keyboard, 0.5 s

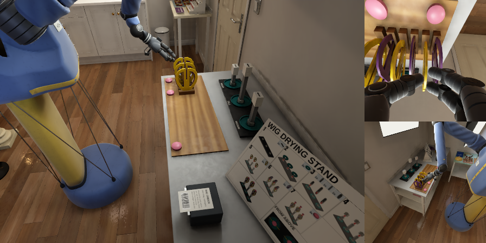R -77 569 1208, 70 71 14, -15 -4 99, 5, tips 0 -14 174, 15 14 176, -15 13 176. Base. Camera 1556, -2 68 74, 100 2 0

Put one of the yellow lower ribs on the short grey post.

> d9 f8 w2 z11 thumb 0 -6 3 index 0 4 2 middle 0 5 2
